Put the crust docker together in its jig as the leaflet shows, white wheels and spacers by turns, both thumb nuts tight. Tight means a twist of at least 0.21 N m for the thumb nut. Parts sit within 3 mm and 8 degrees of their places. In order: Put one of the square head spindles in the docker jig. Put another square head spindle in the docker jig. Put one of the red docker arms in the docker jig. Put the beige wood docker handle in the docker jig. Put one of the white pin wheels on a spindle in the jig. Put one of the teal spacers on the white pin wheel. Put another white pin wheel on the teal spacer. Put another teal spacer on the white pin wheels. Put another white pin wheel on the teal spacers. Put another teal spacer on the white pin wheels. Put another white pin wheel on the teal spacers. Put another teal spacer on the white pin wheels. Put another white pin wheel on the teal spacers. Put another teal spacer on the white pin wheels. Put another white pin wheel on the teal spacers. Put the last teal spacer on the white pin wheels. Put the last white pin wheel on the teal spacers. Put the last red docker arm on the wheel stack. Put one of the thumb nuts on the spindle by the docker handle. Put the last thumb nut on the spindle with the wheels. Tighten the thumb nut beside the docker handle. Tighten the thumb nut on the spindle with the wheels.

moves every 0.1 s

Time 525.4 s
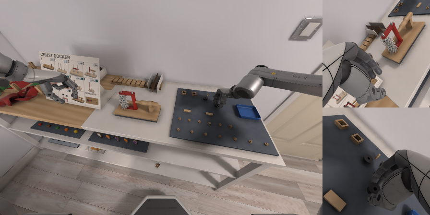C545 R584625379500600500497500600022t515531634i525569635m506570636r489545561e641545293 L398585346500600500439500421030t515472635i526426636m507426635r489456571e352521248 E500546

R500494499t500512497
R500498499t500512497
Rt500512497
Rt500512497
Rt500512497
Rt500512497
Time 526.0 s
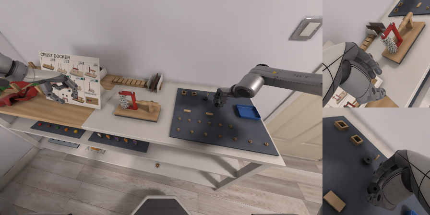C545 R584624379500600500497500600022t515531634i525569635m506570636r489547560e642545293 L398585346500600500439500421030t515472635i526426636m507426635r489456571e352521248 E500546

R499497499t500512497
R498494499t500512497
R495488499t500512497
R492482499500499500500t500512497
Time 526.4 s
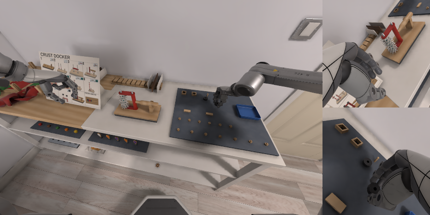C545 R582621379500600500497500600022t515531634i525569635m506570636r489547560e641544293 L398585346500600500439500421030t515472635i526426636m507426635r489456571e352521248 E500546

R488474499500498500500t500512497
R484468499500498500500t500512497e495486505
R478463498500497500500t500512497
R473460498500497500500t499512497
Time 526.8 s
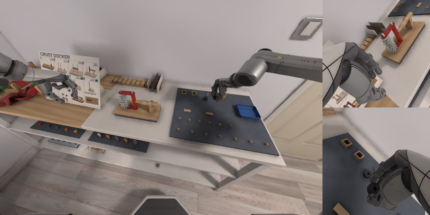C545 R575607378500600500493500600022t515531634i525569635m506570636r489547560e640538294 L398584346500600500439500421030t515472635i526426636m507426635r489456571e352521248 E500546

R467461499500497500500t499512497
R462465498500497500500t499512497
R458471498500494499500t499512497
R456477497500489499500t499512497
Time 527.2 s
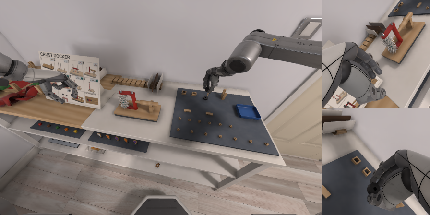C545 R559594378501600500486500599022t515531634i525569635m506570636r489547560e634534301 L398584346500600500439500421030t515472635i526426636m507426635r489456571e352521248 E500546

R453484497500486499500t499512497
R451490497500486500500t499512497
R450493498501487500500t499512497e474499527
R450495498501488500500t499512497
